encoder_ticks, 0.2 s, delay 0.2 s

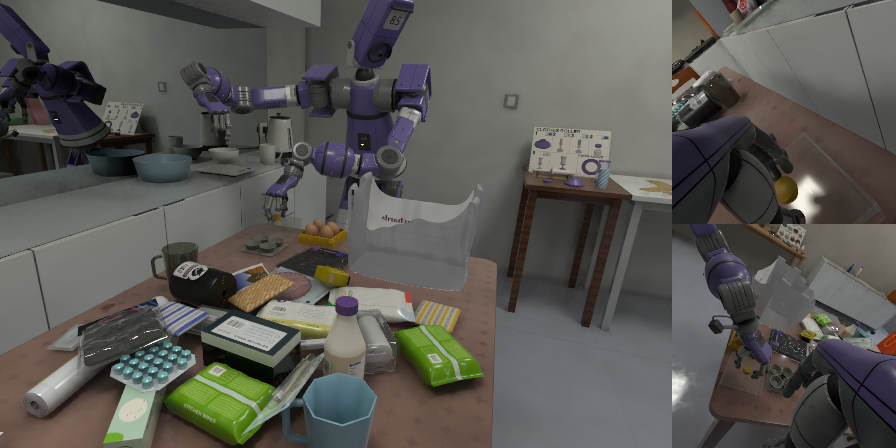R joints 89 68 -45 81 111 -91 -55, 481 -364 304, -5 2 -100, 36 93 0, 31, tips 15 15 124, 15 79 125, 6 43 74, -10 40 66. L joints 68 -1 -69 82 10 -77 55, 498 -144 61, 0 0 -100, -96 27 0, 39, tips 15 -20 124, 24 -74 125, 6 -74 125, -10 -40 66. Torso joints 446. Base. Camera 1649 510 465, -89 -34 -31, -37 93 4
3057,2825,1534,2968,3306,1008,1420,31,15,15,124,15,79,125,6,43,74,-10,40,66,2821,2041,1265,2983,2166,1172,2674,39,15,-20,124,24,-74,125,6,-74,125,-10,-40,66,446,0,0,2048

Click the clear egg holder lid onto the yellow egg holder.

3057,2825,1534,2968,3307,1008,1420,32,15,14,124,15,79,125,7,43,74,-10,40,66,2821,2041,1266,2984,2166,1171,2674,18,15,-34,122,23,-63,125,6,-63,124,-10,-40,65,446,0,0,2048
